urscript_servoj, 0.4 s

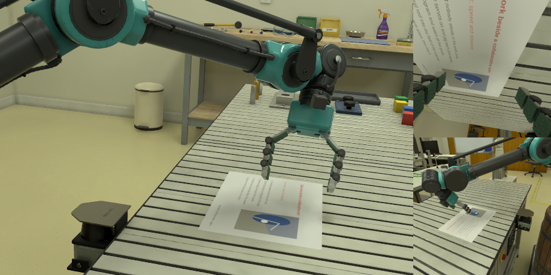R joints -43 60 104 -23 116 -46, 831 409 851, -8 -55 -83, 99 -12 -2, 113. Camera 831 -474 1201, -19 94 -30, 97 22 6
servoj([-0.7427, 1.0502, 1.8169, -0.4005, 2.0166, -0.8066])
rq_move(7)

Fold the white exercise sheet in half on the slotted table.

servoj([-0.7471, 1.0735, 1.8101, -0.4212, 2.0115, -0.8410])
